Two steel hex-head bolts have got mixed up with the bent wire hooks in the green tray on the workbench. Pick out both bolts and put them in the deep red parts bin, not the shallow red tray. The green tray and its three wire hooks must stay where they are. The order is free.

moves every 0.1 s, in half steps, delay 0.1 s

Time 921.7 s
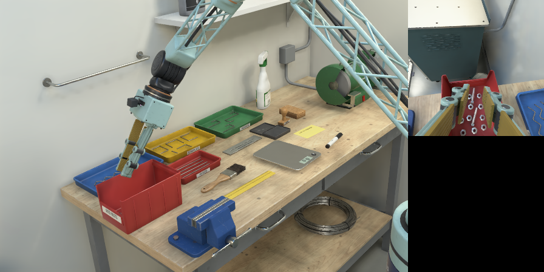C525 R430672581453585474451500587045e551524558

R561426535499498498539
R555442532
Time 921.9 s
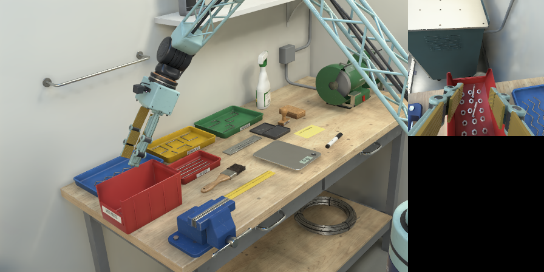C525 R436663584453585475451499587073e558519557

R549452527499498498519
R535464520
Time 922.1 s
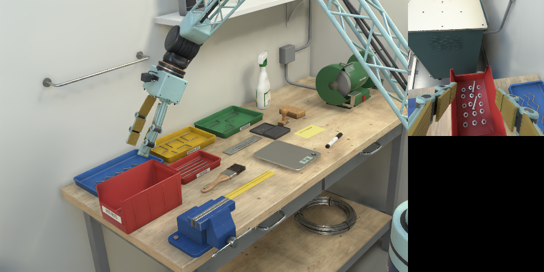C525 R442658587453584474451499587094e563516557

R524474516
R512488508500500497500
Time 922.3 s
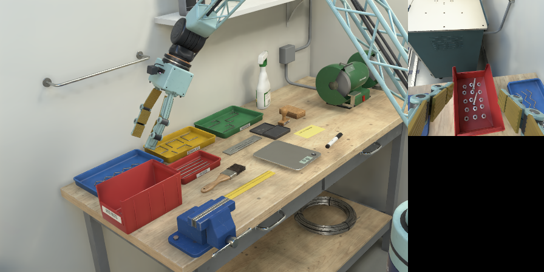C525 R445654589453584474451499587099e566515557

hold
hold
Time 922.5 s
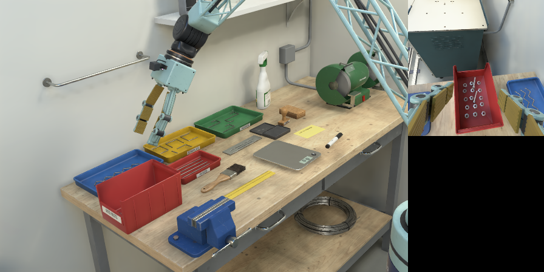C525 R447653590454585474451500587100e566514557

hold
hold
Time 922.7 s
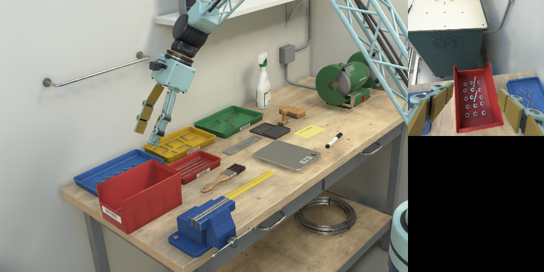C525 R446653590454585474451500587100e566515557

hold
R500500500
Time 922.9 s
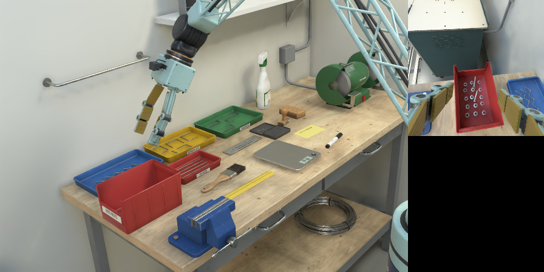C525 R446653590454585474451500587100e566515557

hold
hold
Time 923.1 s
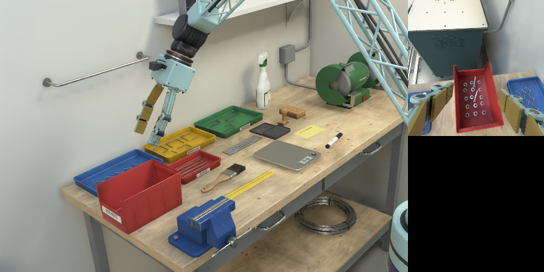C525 R446653590454585474451500587100e566515557

hold
hold
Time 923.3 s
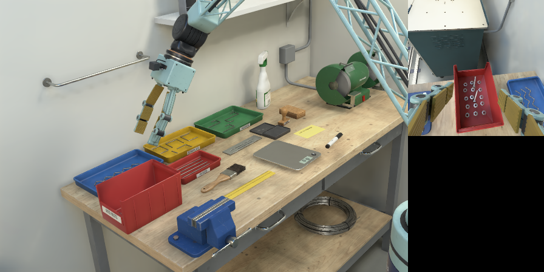C525 R446653590454585474451500587100e566515557

hold
hold
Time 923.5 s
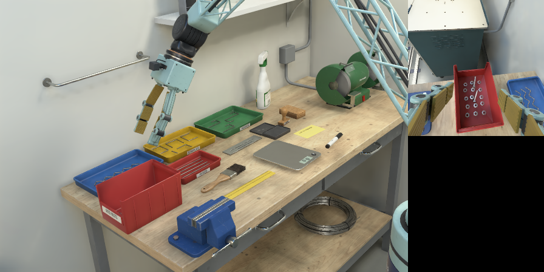C525 R446653590454585474451500587100e566515557

done
